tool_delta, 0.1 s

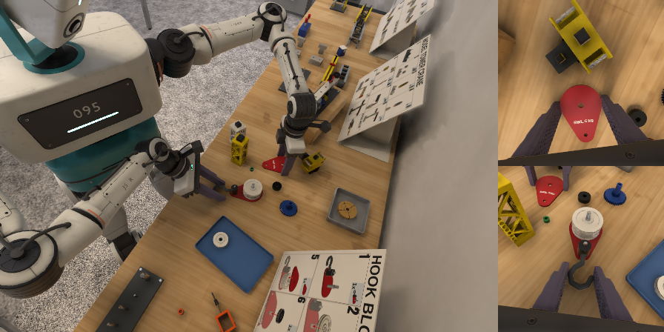R -33 706 378, 60 80 5, 8 0 -100, 42. L 172 713 496, 0 100 0, 8 0 -100, 69. Base. Camera 725, 6 83 56, 100 -8 0

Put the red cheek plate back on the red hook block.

R500500500500500500492 L500500499500500500494 B500500500
